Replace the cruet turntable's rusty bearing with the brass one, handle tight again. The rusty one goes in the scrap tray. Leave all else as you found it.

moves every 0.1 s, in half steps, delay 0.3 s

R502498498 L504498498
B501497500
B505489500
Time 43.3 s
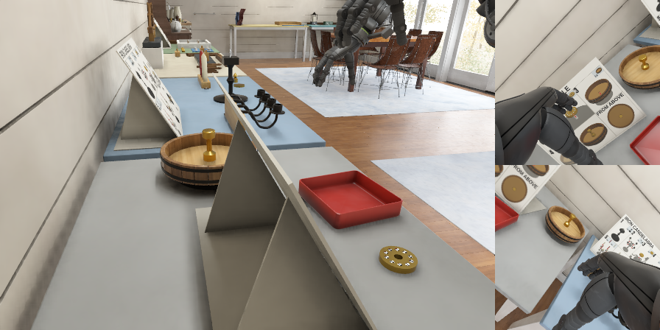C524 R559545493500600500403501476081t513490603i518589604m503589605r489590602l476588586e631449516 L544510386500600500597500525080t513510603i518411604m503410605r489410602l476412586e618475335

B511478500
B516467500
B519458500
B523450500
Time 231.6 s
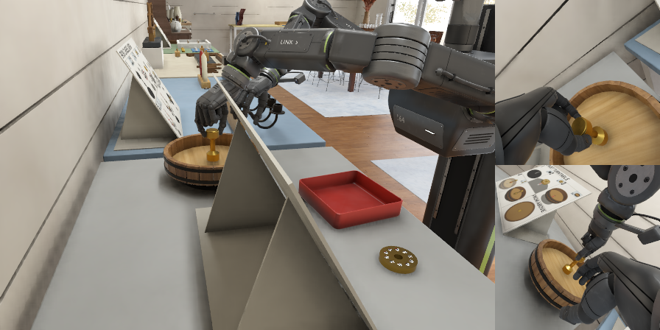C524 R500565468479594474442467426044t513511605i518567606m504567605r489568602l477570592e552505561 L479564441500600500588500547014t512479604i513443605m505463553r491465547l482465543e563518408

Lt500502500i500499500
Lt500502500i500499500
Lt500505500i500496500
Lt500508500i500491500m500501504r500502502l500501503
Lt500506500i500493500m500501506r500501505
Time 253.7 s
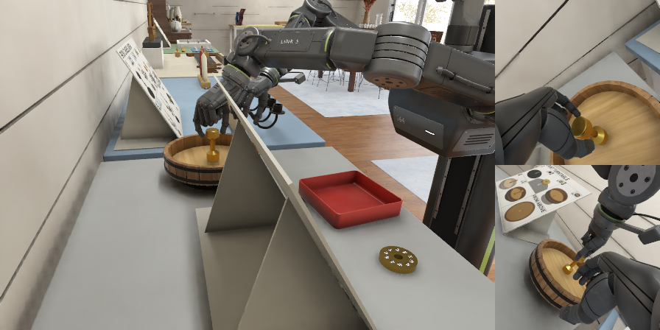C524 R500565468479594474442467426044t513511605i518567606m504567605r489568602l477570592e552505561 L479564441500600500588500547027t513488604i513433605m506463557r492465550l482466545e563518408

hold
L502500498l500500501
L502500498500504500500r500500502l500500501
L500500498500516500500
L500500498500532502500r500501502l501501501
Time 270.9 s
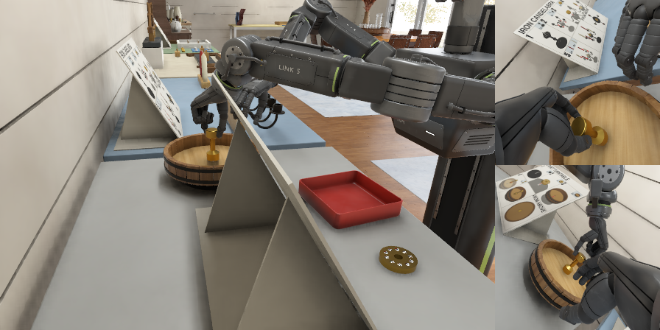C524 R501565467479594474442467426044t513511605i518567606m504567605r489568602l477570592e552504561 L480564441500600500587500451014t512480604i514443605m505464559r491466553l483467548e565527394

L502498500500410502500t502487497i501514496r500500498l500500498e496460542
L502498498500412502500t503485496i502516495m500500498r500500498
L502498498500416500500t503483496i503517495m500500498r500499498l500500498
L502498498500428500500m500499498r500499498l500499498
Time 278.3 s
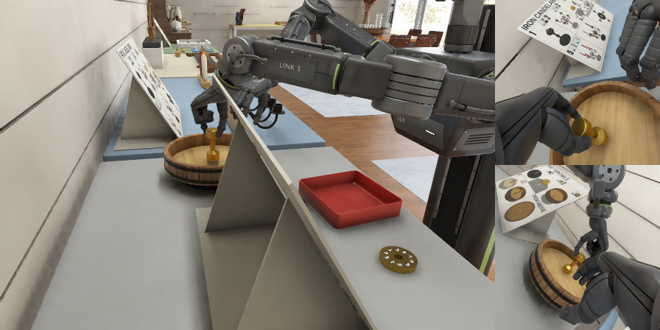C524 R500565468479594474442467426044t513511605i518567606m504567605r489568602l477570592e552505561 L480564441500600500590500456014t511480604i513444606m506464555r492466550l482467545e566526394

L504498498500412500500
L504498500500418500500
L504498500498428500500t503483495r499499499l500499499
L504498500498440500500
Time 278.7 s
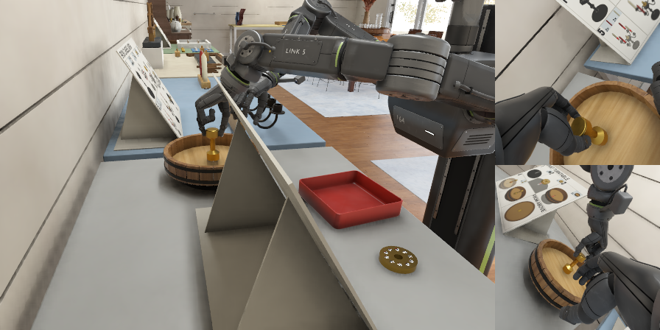C524 R500565468479594474442467426044t513511605i518567606m504567605r489568602l477570592e552505561 L480564441500600501600500504014t511480604i513443606m506463553r492465548l482466544e566519399

L504496500498460500500
L504492500
hold
L504492500500496500500
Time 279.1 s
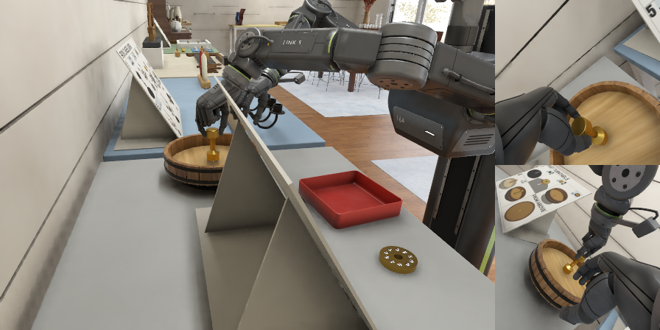C524 R500565468479594474442467426044t513511605i518567606m504567605r489568602l477570592e552505561 L479564441499600500590501544014t512480604i513443606m506463553r491464547l482465543e564518407

hold
hold
L506494500
hold
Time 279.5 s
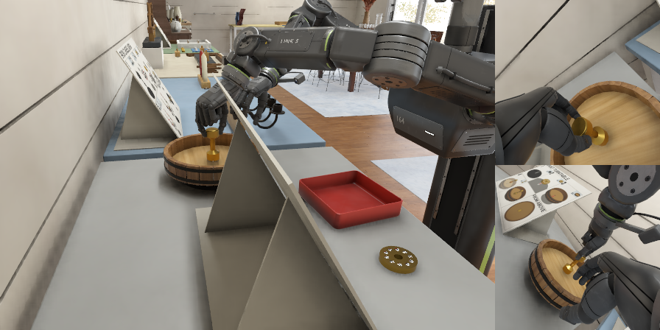C524 R500565467479594474442467426044t513511605i518567606m504567605r489568602l477570592e552505561 L479564441499600500588501548014t512480604i513443606m506463553r491464547l482465543e564518408

hold
hold
L504498500
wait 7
L504498500
Lt504483495i503520493
hold
hold
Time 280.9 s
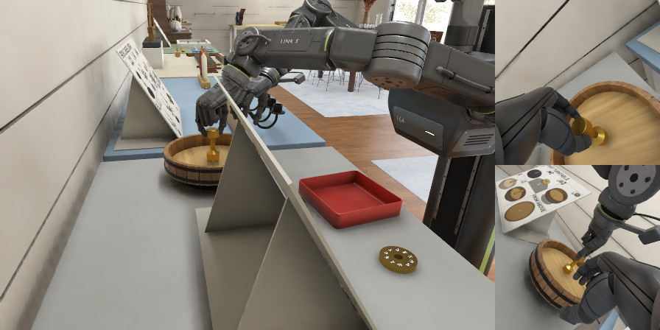C524 R500565467479594474442467426044t513511605i518567606m504567605r489568602l477570592e552505561 L479564441499600500588501548014t512480604i512443606m506463553r491464547l482465543e564518408

Lt503484496i503518494
Lt501493499i501508498
Lt499500500i500499500
Lt500501500i500499500
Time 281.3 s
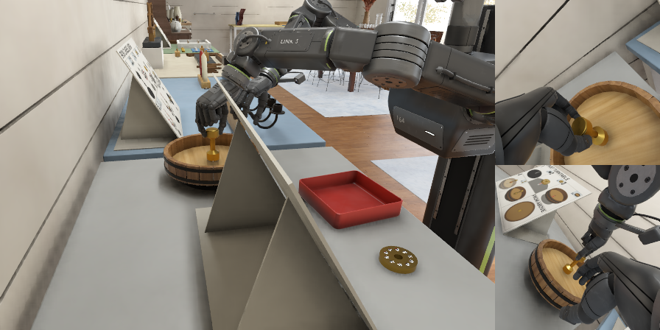C524 R500565468479594474442467426044t513511605i518567606m504567605r489568602l477570592e552505561 L479564441499600500588501548016t512481605i512441606m506463553r491464547l482465543e564518408

Lt500502500i500499500
L502498498t500502500i500499500
Lt500504500i500497500
Lt501509500i501491499m500501504r500500501l500500502
Lt501506500i501492499m500500505r500502506l500501503
Lt500504500i500495500m500500506l500502505
Li500499500m500500505r500500502
Lm500500504r500500502l500500502
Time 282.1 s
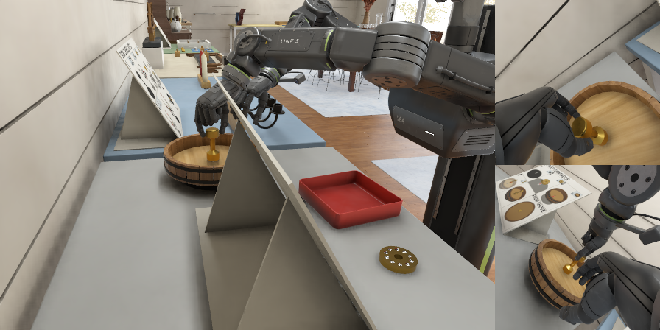C524 R500565468479594474442467426044t513511605i518567606m504567605r489568602l477570592e552505561 L479564441499600500588501548027t513488605i513433605m506463556r491465549l482466545e563518408

L506500500l501500501
L506498500500510500500r500501502l501500501
L506498500500526500500r500500502l501500501
L504496500500544500500l500500501
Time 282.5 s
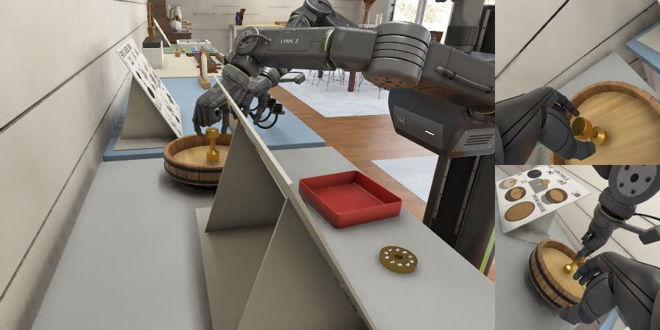C524 R500565468479594474442467426044t513511605i518567606m504567605r489568602l477570592e552505561 L479564441499600500588501548029t513489605i513432605m506463561r491466554l482467548e563518408

L502498498500560500500l500500501
L502498498500572500500m500500501
L502498498502582500500e510524450
L502498496502588502500
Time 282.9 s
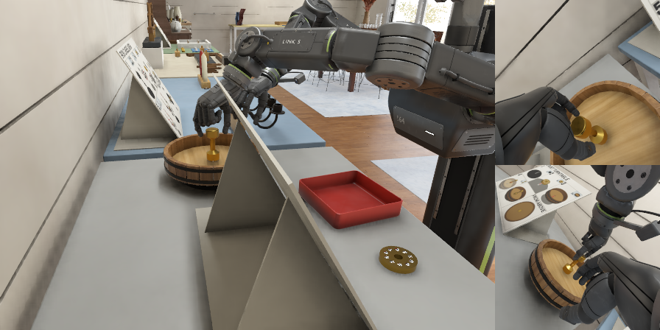C524 R500565468479594474442467426044t513511605i518567606m504567605r489568602l477570592e552505561 L480564442500600500596500529029t512490605i513432605m506463562r491466555l482467550e565519403

L502498496502590502500
L502496496502588502500
L502496498500584502500
L502498498500572502500
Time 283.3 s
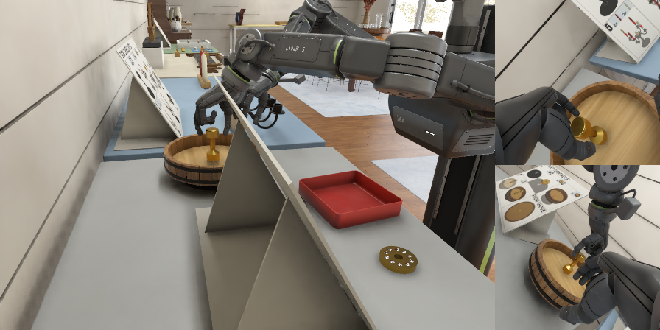C524 R500565467479594474442467426044t513511605i518567606m504567605r489568602l477570592e552505561 L480564441500600500599500488029t512490605i513432605m506463563r491466555l482467550e566523395

L502500500500560502500
L502500500502542500500
L504500500502524500500
hold
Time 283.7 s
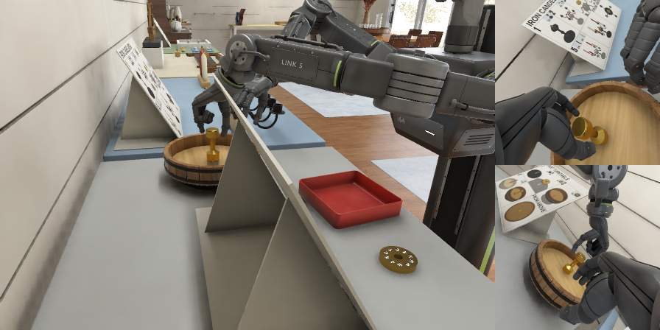C524 R500565467479594474442467426044t513511605i518567606m504567605r489568602l477570592e552505561 L480564441500600500584500446029t512490605i513432605m506463563r491466555l482467550e565530395

hold
hold
hold
Lt500496500i500504500
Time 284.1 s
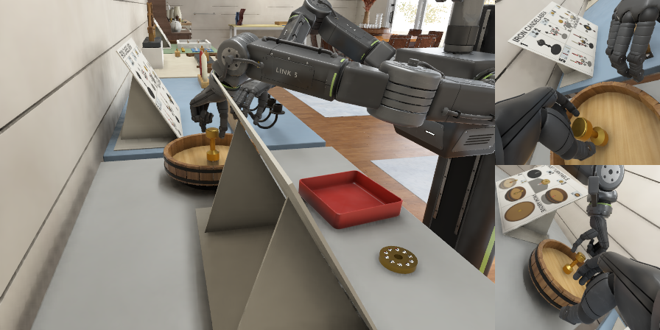C524 R500565467479594474442467426044t513511605i518567606m504567605r489568602l477570592e552505561 L480564441500600501575501434029t512490605i513432605m506463563r491466555l482467550e564531396

Lt500495500i500505500
Lt500495500i500505500
Lt500496500i500505500
Lt500496500i500505500
Lt500496500i500505500
Lt500496500i500505500
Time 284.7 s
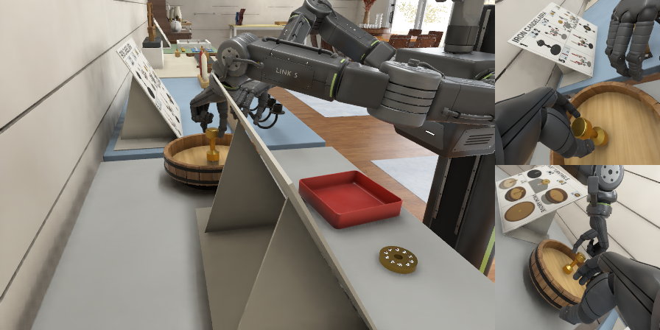C524 R500565467479594474442467426044t513511605i518567606m504567605r489568602l477570592e552505561 L480564441500600501575501434021t513484605i513438605m506463563r491466555l482467550e564531396

Lt500495500i500501500
L502498498500496500500t500498499i500502499
L502498498500484500500t500492498i501509498m500500498r500500499l500500499
L502500498500466500500t501485496i502516496m500500497r500500497l501500498e506482492
L502500498500448500500t502482495i503518495
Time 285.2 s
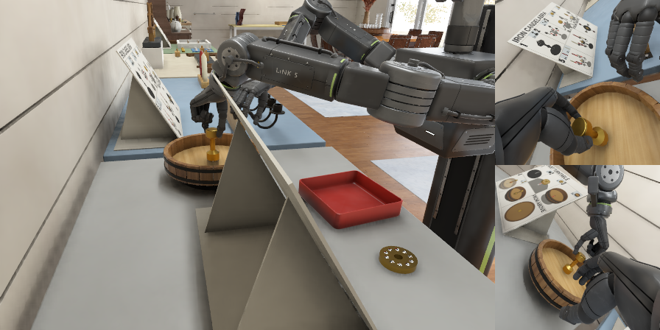C524 R500565467479594474442467426044t513511605i518567606m504567605r489568602l477570592e552505561 L480564441500600501576501434016t513481605i513441605m506463563r491466555l482467550e564531396

L502498498500434500500t502482495m500500497l501500498
L504498498500422500500i502517494r500500498l500500498
L504500500500416500500m500500497r500500498
L504500500500412500500r500500498l500500498e498458534
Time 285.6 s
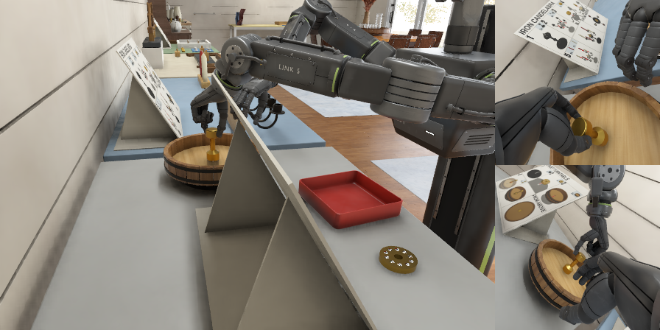C524 R500565468479594474442467426044t513511605i518567606m504567605r489568602l477570592e552505561 L480564441500600501589500455014t512480604i514443605m506463559r491466553l483467548e565527394

L504498498500410502500
L502498498500414502500t504483496m500500498r500500498l501499498
L502498498500422502500
L502498500500434500500
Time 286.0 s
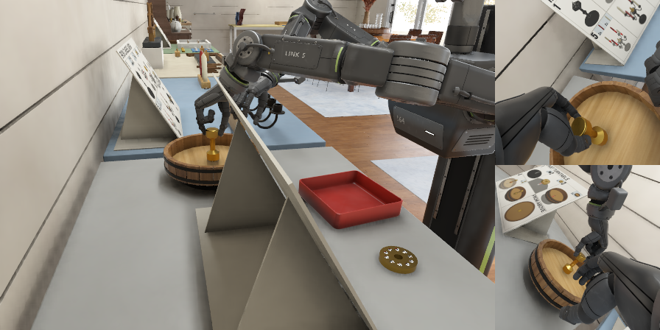C524 R500565468479594474442467426044t513511605i518567606m504567605r489568602l477570592e552505561 L480564441500600501600500495014t512479604i513443605m506463557r492466551l482467546e566521398

L504498500498448500500t502483495m500500498r500499498l500499499
L504496502498466500500
hold
L504494500500494500500
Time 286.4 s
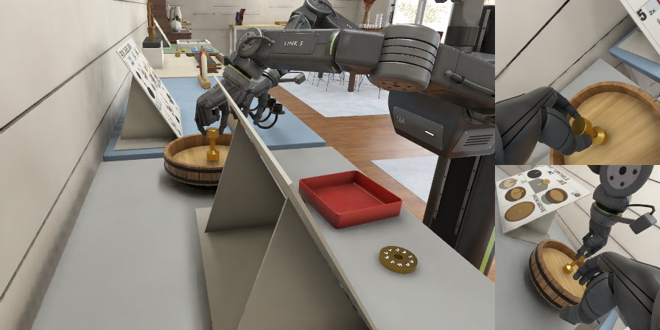C524 R500565467479594474442467426044t513511605i518567606m504567605r489568602l477570592e552505561 L479564441499600501592500540014t513479604i513443605m506463554r492466549l482466544e564518406

hold
hold
hold
hold
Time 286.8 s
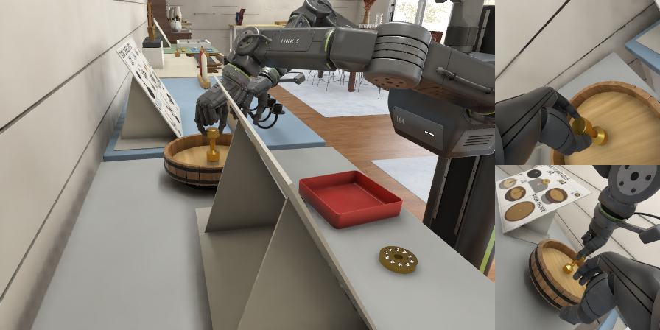C524 R500565467479594474442467426044t513511605i518567606m504567605r489568602l477570592e552505561 L479564441499600500588501547014t512479604i513443605m506463553r492465548l482465543e564518408

L504498500
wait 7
Lt502486496i502515496m500499499r500499499l500499499
Lt501494499i501507499l500500499
Lt500501500i500499500m500501500r500501500l500500501
Lm500501501r500501501l500501501
Lt500502500i500499500
Lt500502500i500499500
Lt500505500i500496500
Lt500508500i500492500m500500504r500500503l500500501
Li500494500m500501506l501501504
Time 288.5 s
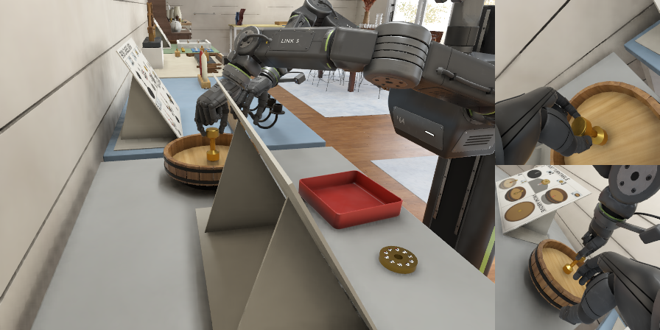C524 R500565468479594474442467426044t513511605i518567606m504567605r489568602l477570592e552505561 L480564441499600500588501547017t512481604i512439605m506463553r492466548l482466544e564518408

L502500498m500501506r500499504
Lm499500505r500500504l500500503
Lr500501504l500500502
hold
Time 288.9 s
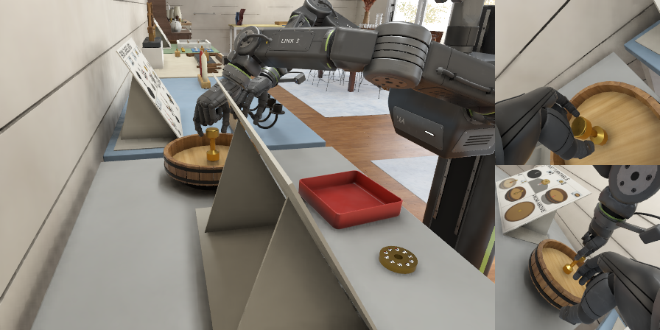C524 R500565468479594474442467426044t513511605i518567606m504567605r489568602l477570592e552505561 L480564441499600500588501547028t512489604i512433605m506464560r492465552l482467547e564518408

Ll500501502
L502500498
L502500498500512500500
L502500498500526500500
L504500498500544500500
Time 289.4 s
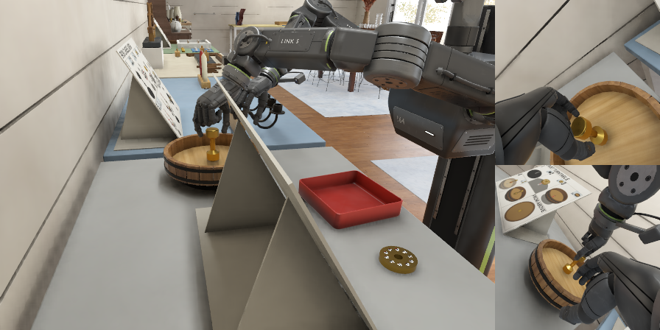C524 R500565468479594474442467426044t513511605i518567606m504567605r489568602l477570592e552505561 L479564441499600500589501546028t512489604i512432605m505464562r492467555l482467550e564518408

L504498498500560500500
L504498498500574500500
L504498498502582500500e510524450
L502498498502588502500
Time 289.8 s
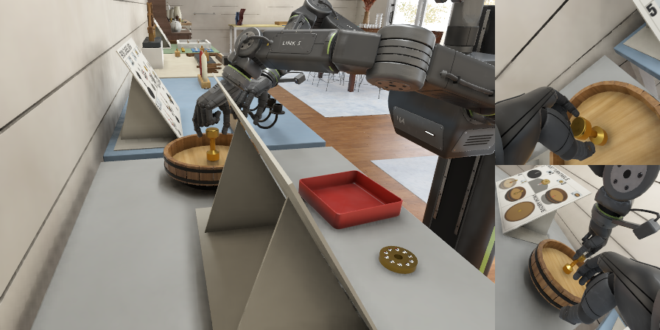C524 R500565468479594474442467426044t513511605i518567606m504567605r489568602l477570592e552505561 L480564441500600500597500522028t512489604i512432605m505464562r492467555l482467550e564519403

L502498496502590502500
L500498496502586502500
L500498496500582502500
L502498498502570502500
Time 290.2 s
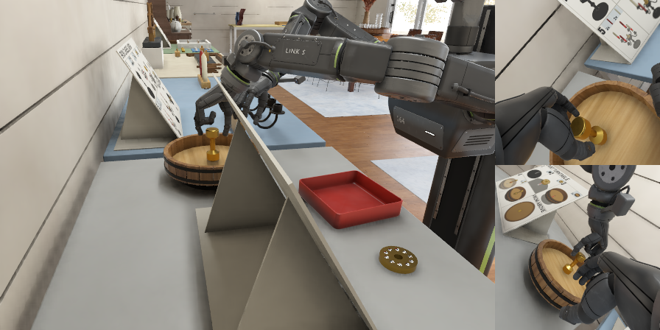C524 R500565467479594474442467426044t513511605i518567606m504567605r489568602l477570592e552505561 L480564441500600500598500480028t512489604i512432605m505464562r492467555l482467550e566524395

L504500500502558502500
L504500500502540500500
L504500500500522500500
hold
